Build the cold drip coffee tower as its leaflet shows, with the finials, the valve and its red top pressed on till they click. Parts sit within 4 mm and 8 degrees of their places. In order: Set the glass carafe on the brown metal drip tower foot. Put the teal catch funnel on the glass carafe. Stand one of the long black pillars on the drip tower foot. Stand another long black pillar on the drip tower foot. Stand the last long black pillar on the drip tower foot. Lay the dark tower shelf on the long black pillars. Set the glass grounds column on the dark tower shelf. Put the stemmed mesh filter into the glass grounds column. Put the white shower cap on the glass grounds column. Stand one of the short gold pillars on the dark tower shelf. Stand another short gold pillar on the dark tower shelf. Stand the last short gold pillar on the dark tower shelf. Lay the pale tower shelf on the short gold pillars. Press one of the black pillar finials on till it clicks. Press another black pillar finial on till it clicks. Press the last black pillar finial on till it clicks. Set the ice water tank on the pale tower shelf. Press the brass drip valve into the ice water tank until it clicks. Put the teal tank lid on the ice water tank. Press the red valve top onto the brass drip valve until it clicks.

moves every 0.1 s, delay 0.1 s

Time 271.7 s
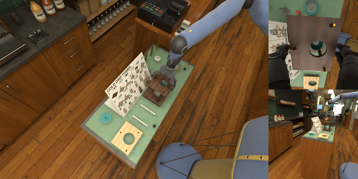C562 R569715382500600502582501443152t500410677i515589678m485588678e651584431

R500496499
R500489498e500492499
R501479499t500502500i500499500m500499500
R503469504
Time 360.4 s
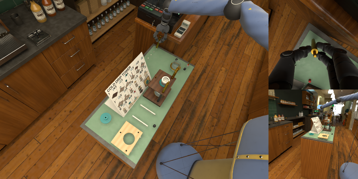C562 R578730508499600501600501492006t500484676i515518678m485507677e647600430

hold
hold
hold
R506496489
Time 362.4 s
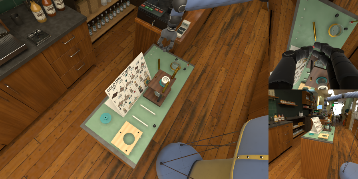C562 R573695445501600501595499469000t500489676i515510678m485507678e675575434

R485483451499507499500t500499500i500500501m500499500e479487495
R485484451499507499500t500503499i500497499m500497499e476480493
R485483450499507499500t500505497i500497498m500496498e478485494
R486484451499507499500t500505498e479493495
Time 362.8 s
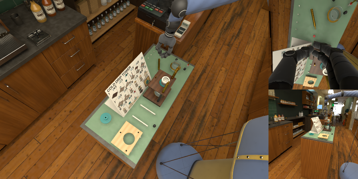C562 R566689423502600501591498459000t500491676i515508678m485506678e666567432

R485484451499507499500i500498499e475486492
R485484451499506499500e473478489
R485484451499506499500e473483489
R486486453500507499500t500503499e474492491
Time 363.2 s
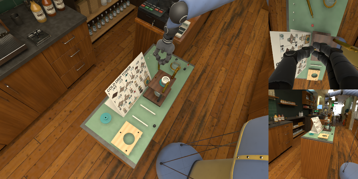C562 R558682402503600500586497450000t500493675i515507677m485505677e655559428

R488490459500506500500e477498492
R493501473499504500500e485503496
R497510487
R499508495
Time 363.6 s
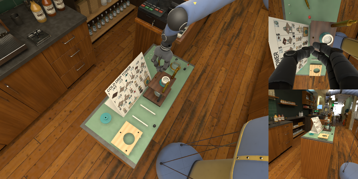C562 R554681388504600500582497443000t500493675i515507677m485505677e645557425

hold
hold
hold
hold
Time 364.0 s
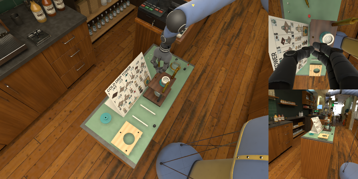C562 R553682387504600500582497443000t500493675i515507677m485505677e644558425

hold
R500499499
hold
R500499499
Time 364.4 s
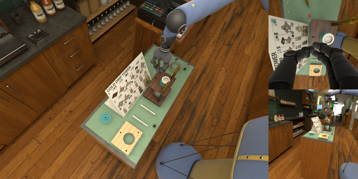C562 R553682387504600499582497443000t500493675i515507677m485505677e644558425

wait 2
Ri500499500m500498499
Rt500492503i500510504m500510504
Rt500464510i500530508m500529508
Rt500435507i500566505m500557507
Rt500430499i500571498m500569499
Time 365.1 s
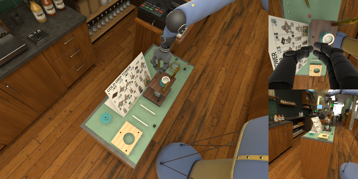C562 R553682387504600499582497443010t500483680i515517681m485515681e644558425

Rt500451493m500551496
Rt500474493i500527493m500528495
Rt500491497i500511497m500516495
Rt500495498i500505498m500510496
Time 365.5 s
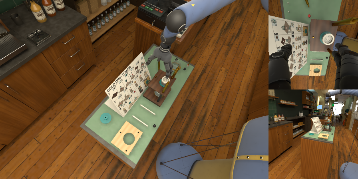C562 R553682387504600499582497443147t500414679i515585680m485581682e644558425

R500497498t500496498
R501489500
R503482503500501500500t500502500i500498500m500498500
R504487506500507500500i500498501m500497501
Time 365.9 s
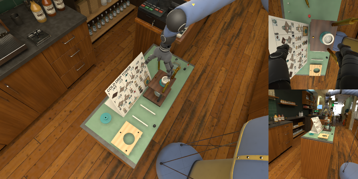C562 R553681388504600500582497443152t500408677i515590678m485590678e644557425

R505497507500514499500t500503500i500497500m500497500
R505503510500517499500t500502500i500499500m500501500e505498501
R505507512500517500500t500502501i500498501m500498501e506493500
R505508513501518500500t500502500i500498500m500498500e507499502
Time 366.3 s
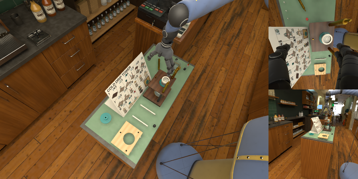C562 R555679392504600499571496429152t500412677i515587679m485587679e648556426

R506509513501518500500t500508499i500492499m500492499e509508505
R507511514500518500500t500502500i500501500m500501500
R507510514500518501500t500503501i500499501m500499501
R507510514500517501500t500503500i500496500m500496500
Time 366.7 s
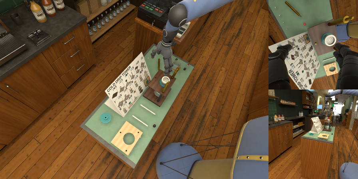C562 R558683398504600498549496413142t500418677i515582679m485583679e652558427

R507510513500517500500t500509499i500490499m500490499
R506510513501518500500t500509499i500491499m500492499
R505509513501518500500t500508499i500491499m500491499e508510504
R506510513500518500500t500505500i500496500m500496500e509510504
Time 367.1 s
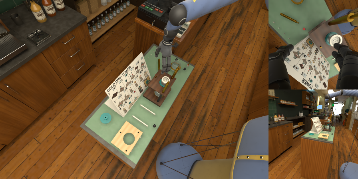C562 R561688405502600497523497403129t500425677i515575678m485576679e657563430

R507510513500517500500t500505500i500493500m500493500e511512505
R507510514500517500500t500505500e511512505
R506509514500518500500t500506500i500492500m500492500e509511504
R506510513501518500500t500507500i500496500m500496500e509512504
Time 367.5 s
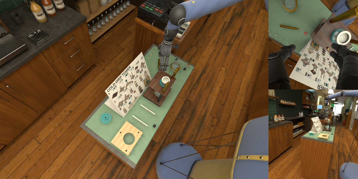C562 R564694412502600496495496400115t500431677i515568678m485569678e661567431

R507510513501518500500t500507500i500496500m500493500e510512504
R506509514501517501500t500506500i500496500m500496500e511512504
R506509513501517501500t500506500i500492500m500492500e509511503
R507510513500518500500t500505500i500495500m500496500
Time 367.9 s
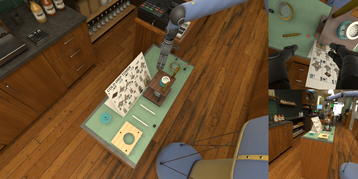C562 R566698418501600496471497404102t500438677i515564678m485563678e665571433

R506510513500517500500t500506500i500492500m500492500
R505509513501517500500t500505500i500495500m500496500
R505509513501518500500t500506500i500492500m500492500
R506510513501518500500t500506500i500495500m500495500
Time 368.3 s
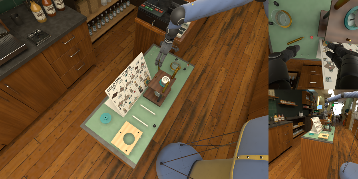C562 R569704425500600497443497418087t500446677i515555678m485555678e669576434

R507510513501518500500t500504500i500495500m500492499e503509501
R506510513501517500500t500504498i500495500m500495500
R506510514501517500500t500505495i500495498m500495497
R506510513501518500500t500505494i500495496m500494493
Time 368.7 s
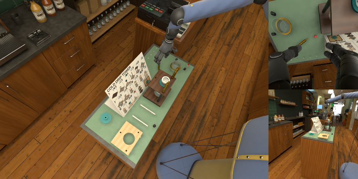C562 R572709432500600498423498436074t500451677i515549678m485548678e671579434

R506509513501518500500t500505493i500494493m500495493
R506510513501518500500t500505492i500495492m500496492
R505510511501517500500t500504493i500493488m500496493e502508501
R505511511501518500500t500503495i500496493m500496493e499509500
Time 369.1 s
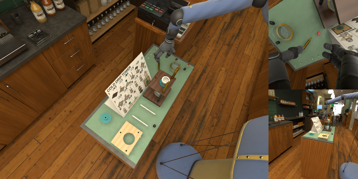C562 R574714439500600499408499460060t500458668i515541671m485541670e674584435

R505512510501518500500t500504495i500496493m500496493e502511501
R505512509501518500500t500507495i500496496m500496495e502512501
R504511509501517500500t500508496m500496497e500510501
R504514507500517500500t500507497i500496498m500496498e499514500
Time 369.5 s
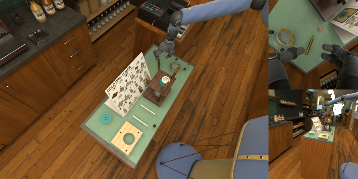C562 R577720444500600500401500487048t500464661i515534662m485535662e674587435

R503515508501517500500t500505499m500496499e497513501
R505525510501512500500i500494500m500495500e496516499
R505534511500505500500i500495500m500495500e495520498
R504540509500502500500t500501500i500500499m500500499e490524498
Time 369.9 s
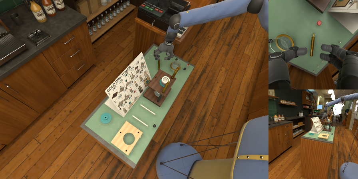C562 R578729448501600500401501511036t500472658i515530660m485530660e674593435

R503540505t500503499i500500499m500500499e491523497
R502532501501500501500t500498500i500499500m500499500e491519498
R501520498t500500499i500496500m500497500
R501508498m500496500
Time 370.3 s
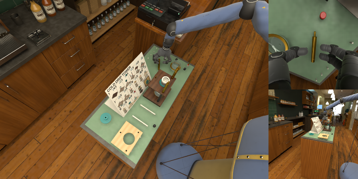C562 R580746452501600500401501513033t500473658i515528659m485529659e669601435

Rt500500501i500499500m500499500
hold
Rm500501501
R500500498
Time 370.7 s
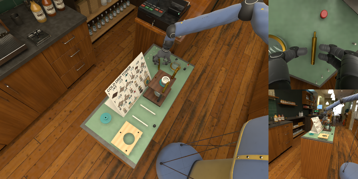C562 R580749452500600500401500513031t500472658i515526660m485526659e669603434

R500507498
R499513498
R499516498
R499516498
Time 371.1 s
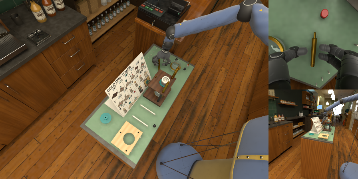C562 R580752451500600500401500512032t500472659i515526660m485527660e668605434

R500513498
R500510499
R501509499
R501507498e492505498
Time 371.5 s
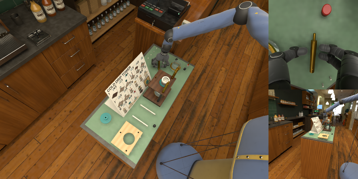C562 R579759451500600500401500512032t500472659i515526660m485527660e666609433

R500503498
hold
hold
Rt500505500i500496500m500496500
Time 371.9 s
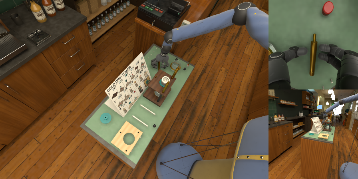C562 R579761451500600500401500512032t500472659i515526660m485526660e665609433

Rm500495500
Rt500505500i500496500
R501500499t500504500i500496500m500495500
Ri500496500m500495500
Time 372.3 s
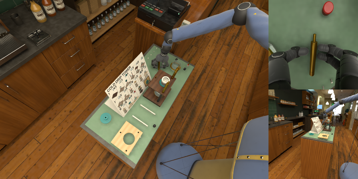C562 R579761451500600500401500512024t500476658i515522660m485522660e665609433

Ri500496500
R500500499t500503500i500496500m500495500
Rt500504500i500496500m500496500
Ri500496500m500496500
